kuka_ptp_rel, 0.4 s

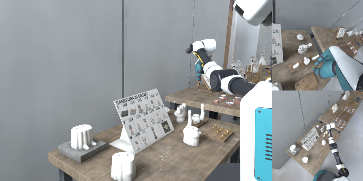R joints 89 42 36 -3 -85 11, 532 -703 361, -1 0 -100, 61 -79 -1, 0, tips 16 37 124, 16 55 125, 6 45 63, -11 42 56, -22 42 51. Torso joints 256. Base. Camera -13 558 585, 62 -75 -22, -77 -64 1

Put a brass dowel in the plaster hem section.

PTP_REL {A1 -0.04, A2 0.03, A3 -0.03, A4 0.05, A5 0.05, A6 0.00}
SET_base({forward -0.5, left -2.2, turn_left 0.58})
